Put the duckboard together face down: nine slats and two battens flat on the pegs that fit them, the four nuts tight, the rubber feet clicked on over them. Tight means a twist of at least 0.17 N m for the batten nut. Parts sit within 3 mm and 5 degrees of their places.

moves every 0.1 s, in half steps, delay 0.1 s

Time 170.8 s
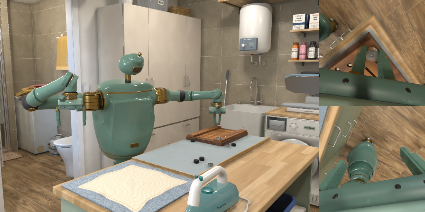C508 R394573598500600500400500491110e334547625 L607608769500600499600500498022e541559799

L500500500500530500500e501516497
L500500500500562500500
L500500500500590500500e503520495
L500500500500610500500e502530493
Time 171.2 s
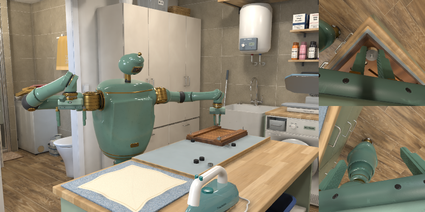C508 R394573598500600500400500491110e334547625 L607609769500600500597500476022e541561799

L499500498500620500500
L499500498500620500500e505530490
L499500498498620501500
L499500498500620500500e504532488
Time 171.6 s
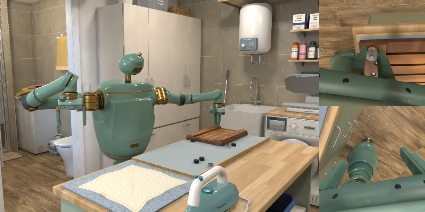C508 R394573598500600500400500491110e334547625 L607609769500600500548500412022e541567797

L500500500500622500500
L500500500500622500500e504534486
L500500500500620500500
L500500500500620500500e503510495
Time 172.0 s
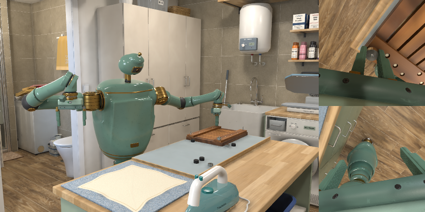C508 R394573598500600500400500491110e334547625 L607609769500600500472500404022e542573795

L500500500500620500500e499496503
L500500500500620500500
L500500500500620500500e498502501
L500500500500620500500e499496503
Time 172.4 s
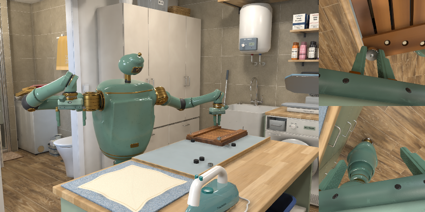C508 R394573598500600500400500491110e334547625 L607609769501600501404501471022e542575795

L500500500500620500500
L500500500500622500500e499506498
L500500500500622500500e496502501
L501500502500620500500e499496503
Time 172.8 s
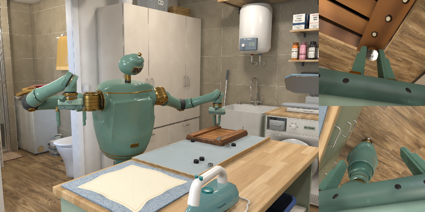C508 R394573598500600500400500491110e334547625 L607609769501600500417501556022e542575795

L501500502500620500500
L501500502500620500500e500500500
L500500500500622500500
L501500502500622500500e500498500
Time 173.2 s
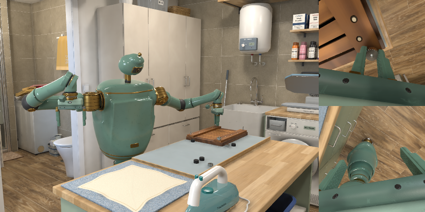C508 R394573598500600500400500491110e334547625 L607609769501600500490500600022e542575795

L502500499500620500500
L502500499500616500500
L502500499500602500500e506526485
L502500499500582500500
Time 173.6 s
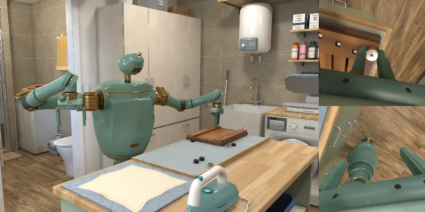C508 R394573598500600500400500491110e334547625 L607609769501600500570500571022e542576794

L502500499500546500500
L500500500500516500500
hold
hold
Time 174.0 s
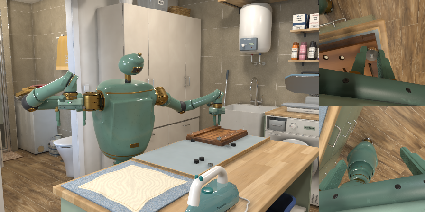C508 R394573598500600500400500491110e334547625 L607609769500600500592500539022e543579792

L500500500500500500515
L500500500500500500511
hold
L500500500
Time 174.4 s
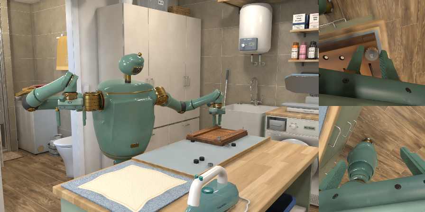C508 R394573598500600500400500491110e334547625 L607609769500600500592500539033e543579792

L500498500500490500500
L499496498500472500500
L499496498500442500500e498486507
L500498500500410500500
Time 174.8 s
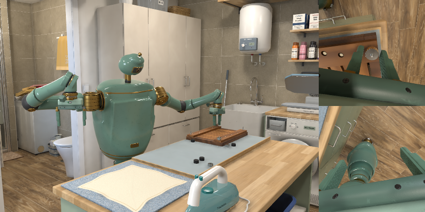C508 R394573598500600500400500491110e334547625 L607609769500600500585500552033e542578793

L501500502500388500500e496472514
L501500502500380500500
L499498498500380500500e496468514
L500498500500380500500e497470511
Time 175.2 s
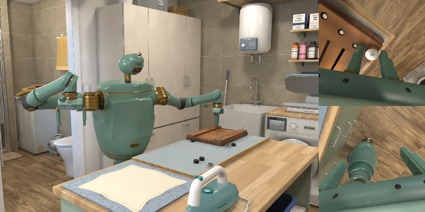C508 R394573598500600500400500491110e334547625 L607609769500600500521500598033e542572796

L500500500500380500500e497474509
L500500500500380500500
L500500500500380500500e497468509
L500498500500380500500e498474507
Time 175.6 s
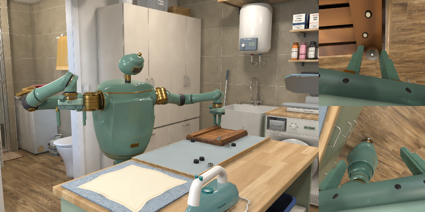C508 R394573598500600500400500491110e334547625 L607609769500600500446500584033e541566798

L498498501500380500500
L498498501500380500500e501474504
L500500500500380500500
L500500500500380500500e504472501
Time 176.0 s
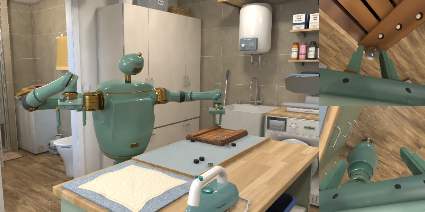C508 R394573598500600500400500491110e334547625 L607609769501600500400501501033e541560799

L498500501501380502500
L500498500500380500500e504474499
L500498500500378500500
L500500500500378500500e502476499
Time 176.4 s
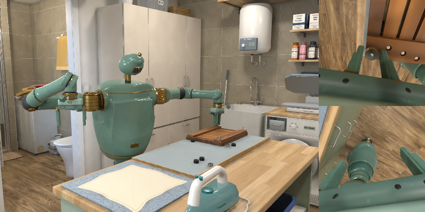C508 R394573598500600500400500491110e334547625 L607609768500600500436500423033e541553799

L498500501500380500500
L499500503500380500500e500476500
L500498500500400500500
L502498499500436500500
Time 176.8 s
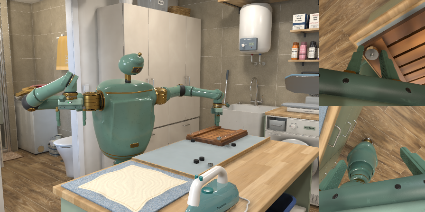C508 R394573598500600500400500491110e334547625 L607609769500600500518500402033e541548799

L500500500500468500467
hold
L497500499498498501500
hold
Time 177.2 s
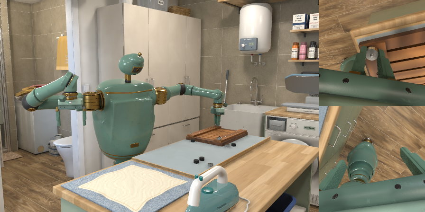C508 R394573598500600500400500491110e334547625 L607609769500600500539500408022e542545799

L497500499500522500500e497514503
L497500499500560500500
L499500498498592501500
L500500500498612501500e500526500
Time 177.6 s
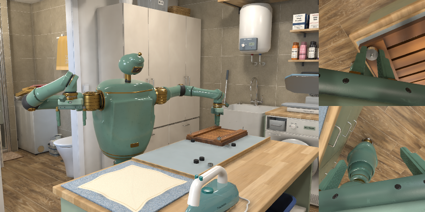C508 R394573598500600500400500491110e334547625 L607609769500600500512500401022e542547799

L500500500498620501500
L500500500498620501500e498534501
L500500500498620501500
L500500500498620501500e496526501
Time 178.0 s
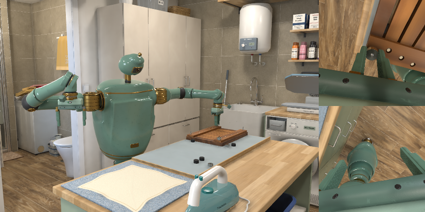C508 R394573598500600500400500491110e334547625 L607609769500600500432500426022e541553799

L500500500500622500500e499532498
L500500500500622500500
L500500500498620501500e499528498
L500500500498620501500
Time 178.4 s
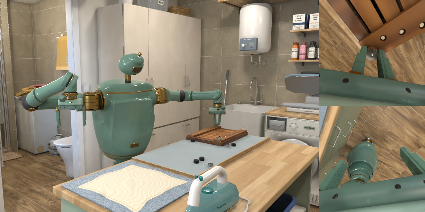C508 R394573598500600500400500491110e334547625 L607609769500600501400500507022e541559799

L500500500500620500500e502532493
L500500500500620500500
L500500500500620500500e498530494
L500500500500622500500e501532491
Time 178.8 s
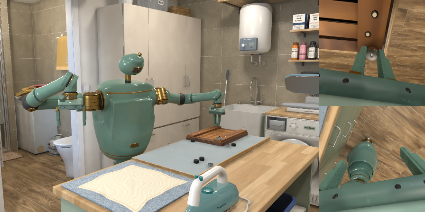C508 R394573598500600500400500491110e334547625 L607609769501600500433500574022e541565798

L500500500498622501500
L502500499498620501500e503532489
L502500499500620500500
L502500499498620501500e503536484
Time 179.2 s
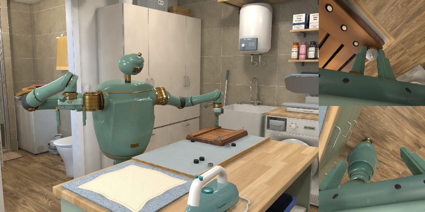C508 R394573598500600500400500491110e334547625 L607609769500600500515500599022e542571796

L500500500498616501500
L500500500498606501500e503532484
L500500500498578501500
L499500498500538500500
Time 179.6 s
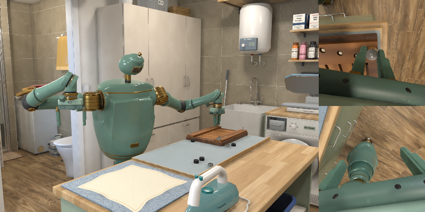C508 R394573598500600500400500491110e334547625 L607609769500600500588500548022e542578793

hold
L499500498498500501500
hold
hold
L500500500498500501514
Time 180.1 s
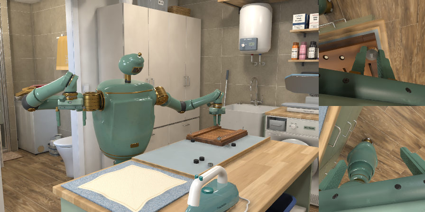C508 R394573598500600500400500491110e334547625 L607609769500600500592500539022e543579792

L500500500500500500511
L500500500500498500500
hold
L498500501500472500500
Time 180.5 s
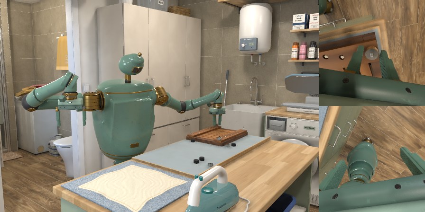C508 R394573598500600500400500491110e334547625 L607609769500600500592500539033e543579792

L498498501500426500500e496480512
L500498500500392500500
L500498500500382500500e496470514
L500498500500380500500
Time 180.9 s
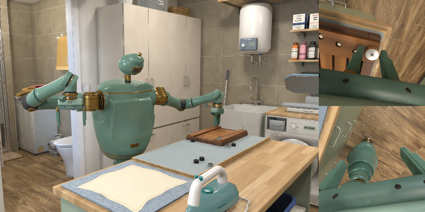C508 R394573598500600500400500491110e334547625 L607609769500600500556500583033e542575795

L500498500499380498500e497472511
L500500500500380500500
L500500500500380500500e499472509
L500498500500380500500
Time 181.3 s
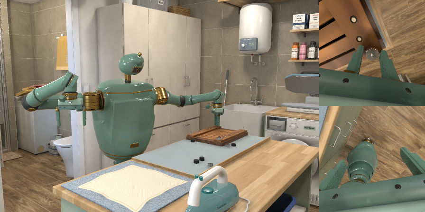C508 R394573598500600500400500491110e334547625 L607609769500600500471500596033e541568797

L500498500500380500500e498474507
L498500501500380500500
L500500500500380500500e499474504
L500500500500380500500
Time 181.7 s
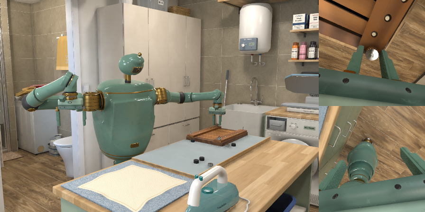C508 R394573598500600500400500491110e334547625 L607609769501600500408501539033e541562799

L500498500500378500500e503476501
L498498501500380500500
L500498500500380500500e501472502
L501500502501380502500
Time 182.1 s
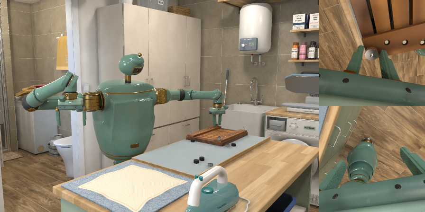C508 R394573598500600500400500491110e334547625 L607609768501600500412501453033e541556799

L501500502500380500500e504474499
L498500501500380500500
L500498500500380500500e498478501
L498500501500380500500
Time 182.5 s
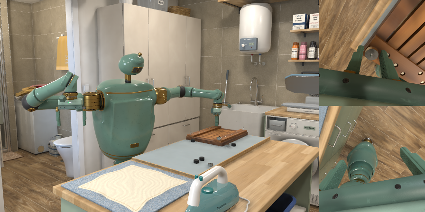C508 R394573598500600500400500491110e334547625 L607609768500600500481500402033e541550799

L500500500500380500500e501476497
L500500500500380500500
L500498500500378500500e499476498
L498498501500394500500
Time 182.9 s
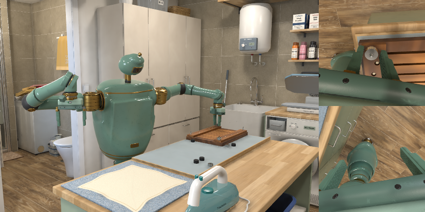C508 R394573598500600500400500491110e334547625 L607609768499600500564500423033e542544799

L500498500499424498500
L500500500500456500467
L500500500500482500500
hold
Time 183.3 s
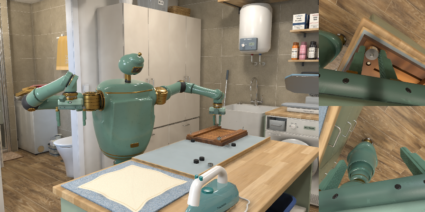C508 R394573598500600500400500491110e334547625 L607609768500600500592500461028e542540798

hold
L500500500500518500500
L500500500500550500500e499516503
L500500500500582500500
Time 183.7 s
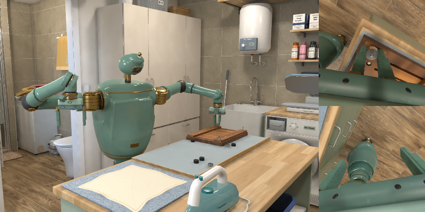C508 R394573598500600500400500491110e334547625 L607609768500600500589500454022e542540798

L500500500498604501500e497528505
L500500500498616501500
L500500500500620500500e499528503
L500500500499620498500
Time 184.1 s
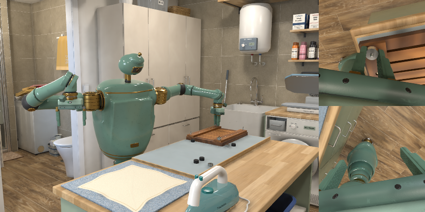C508 R394573598500600500400500491110e334547625 L607609768499600500542500409022e542545799

L500500500498620501500e497530503
L500500500498622501500
L500500500498622501500e500530500
L500500500500620500500
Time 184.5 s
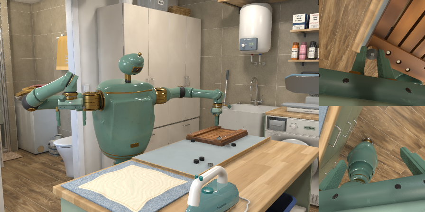C508 R394573598500600500400500491110e334547625 L607609769500600500446500416022e541551799

L499500498500620500500e499532498
L499500498498620501500
L499500498498620501500e499530498
L500500500498620501500
